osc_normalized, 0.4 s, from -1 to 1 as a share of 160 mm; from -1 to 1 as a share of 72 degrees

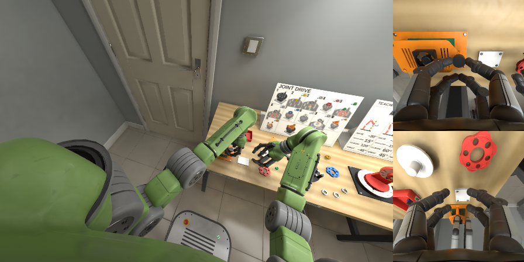R 517 -161 61, -1 46 -89, -100 -3 0, 31, tips 19 -24 147, 18 24 146, -18 23 146, -18 -23 147. L 502 -25 61, -8 0 -100, 0 -100 0, 21, tips 18 19 147, 18 -18 147, -18 -5 146, -18 6 146. Base. Camera 104 26 693, 58 22 -79, 35 -94 0

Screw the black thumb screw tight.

[0.000, 0.000, 0.000, 0.000, 0.000, 0.000, 0.50, 0.000, 0.000, 0.000, 0.000, 0.000, 0.000, 0.000, 0.000, 0.000, 0.000, 0.000, 0.000, 0.004, 0.020, -0.003, 0.001, 0.002, -0.143, 0.95, 0.000, -0.127, -0.080, 0.000, 0.166, -0.131, 0.000, 0.158, -0.142, 0.000, -0.158, -0.139, 0.000, 0.000, 0.000]
